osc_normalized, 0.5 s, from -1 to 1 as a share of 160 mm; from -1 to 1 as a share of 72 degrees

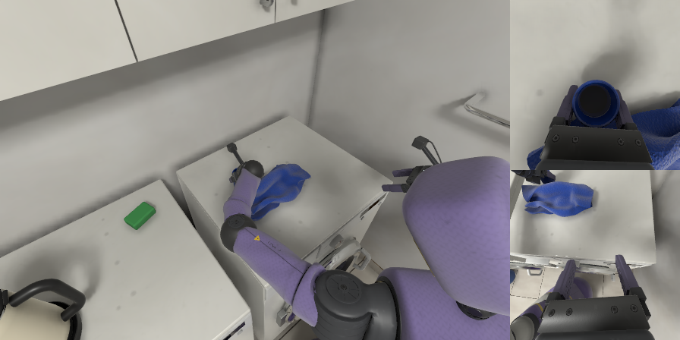R 419 -28 171, 44 63 -64, 82 -57 0, 60. L 506 423 38, 53 36 -76, 56 -83 -1, 51. Camera -95 271 707, 69 11 -72, 13 -99 -3

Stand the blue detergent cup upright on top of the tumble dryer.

[0.000, 0.000, 0.000, 0.000, 0.000, 0.000, -0.76, -0.243, 0.077, 0.345, 0.000, 0.000, 0.045, -0.34]
